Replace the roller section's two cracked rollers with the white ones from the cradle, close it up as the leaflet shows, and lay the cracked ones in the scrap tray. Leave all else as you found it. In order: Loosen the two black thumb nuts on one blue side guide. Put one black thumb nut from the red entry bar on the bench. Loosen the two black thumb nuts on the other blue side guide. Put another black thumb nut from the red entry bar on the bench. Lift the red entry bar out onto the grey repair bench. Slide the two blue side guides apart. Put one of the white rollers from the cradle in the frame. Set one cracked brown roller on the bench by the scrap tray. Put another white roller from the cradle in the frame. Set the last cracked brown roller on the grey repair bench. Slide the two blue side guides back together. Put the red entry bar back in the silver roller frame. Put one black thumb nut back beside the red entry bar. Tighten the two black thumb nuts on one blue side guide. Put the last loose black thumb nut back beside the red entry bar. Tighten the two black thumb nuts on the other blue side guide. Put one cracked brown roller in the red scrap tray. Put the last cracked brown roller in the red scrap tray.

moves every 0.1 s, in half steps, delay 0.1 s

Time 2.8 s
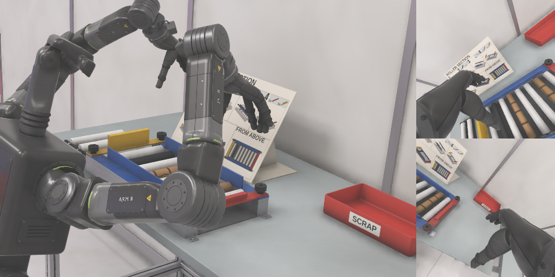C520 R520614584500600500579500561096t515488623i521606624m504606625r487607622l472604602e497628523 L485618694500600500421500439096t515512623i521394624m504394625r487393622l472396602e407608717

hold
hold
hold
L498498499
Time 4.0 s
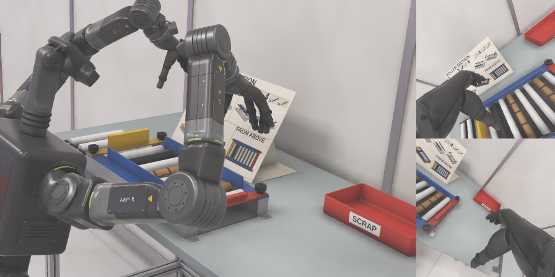C520 R520614584500600500579500561096t515488623i521606624m504606625r487607622l472604602e498628523 L485618694500600500421500439096t515512623i521394624m504394625r487393622l472396602e407608717

hold
hold
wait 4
Li499500500m500510500r500504501
Li497500500m500534493r500524499l501512505
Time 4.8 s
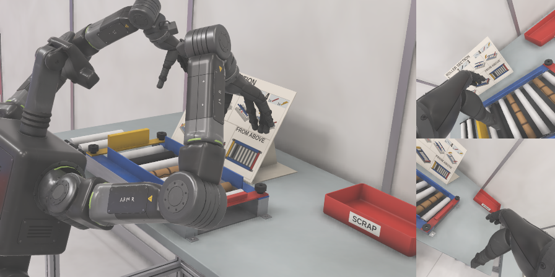C520 R520614584500600500579500561096t515488623i521606624m504606625r487607622l472604602e498628523 L485618694500600500421500439096t515512623i521394624m504394625r487393622l472396602e407608717

Li495500500m501555471r501558481l504543504
Li495500500m502550457r502560455l507563481
Lm502528461r503540449l506551456
Ll503524456
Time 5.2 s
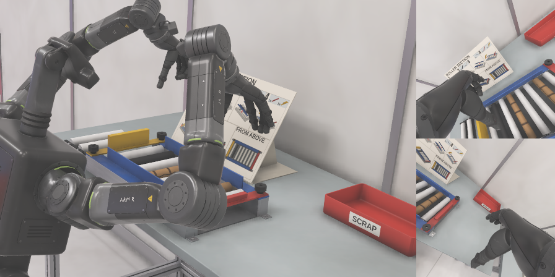C520 R520614584500600500579500561096t515488623i521606624m504606625r487607622l472604602e498628523 L485618694500600500421500439076t515512623i517395624m505448600r488448604l476438606e407608717

L496498502m500502492l500502474
Lm500501494l500500494
Lr500499496l500499497
hold
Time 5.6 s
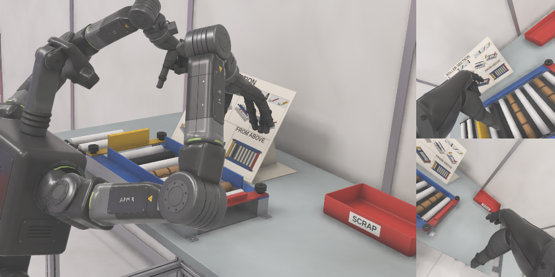C520 R520614584500600500579500561096t515488623i521606624m504606625r487607622l472604602e498628523 L485618694500600500421500439072t515512623i515395624m506456577r490461569l478461562e407608717

Lr500500498l501500498
Ri499500500m500493500r500499500 Lr500500499l501500499
Ri497500500m500467494r500480501l501492504
Ri495500500m501444473r501448487l503463506
